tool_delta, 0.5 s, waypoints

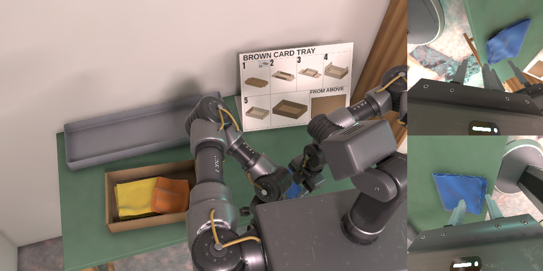R 282 1144 657, -17 99 2, 54 11 -84, 45. L 223 1134 560, 36 87 34, 19 -43 88, 34. Base. Camera 1203, -2 79 61, 100 2 0

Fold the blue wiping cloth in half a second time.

R492487506492506464484 L502491497495501518504 B500500500
